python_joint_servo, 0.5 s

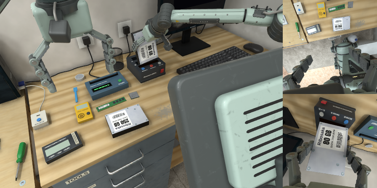R joints 128 26 -123 79 -89 57 50, 773 -156 171, 68 -5 -73, -2 100 -8, 101. L joints 145 38 -102 85 -47 115 -128, 445 184 329, 0 0 -100, 0 -100 0, 116. Torso joints 204. Camera 97 219 579, 66 -33 -68, -48 -88 -4
right.servo_j([2.231, 0.455, -2.149, 1.373, -1.559, 0.991, 0.880])
right.gripper.move(0.101)
left.servo_j([2.530, 0.657, -1.785, 1.476, -0.828, 2.010, -2.234])
left.gripper.move(0.116)
torso.move(0.204)

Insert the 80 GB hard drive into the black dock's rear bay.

right.servo_j([2.118, 0.517, -2.174, 1.440, -2.184, 0.723, 1.350])
right.gripper.move(0.088)
left.servo_j([2.532, 0.659, -1.785, 1.479, -0.828, 2.010, -2.233])
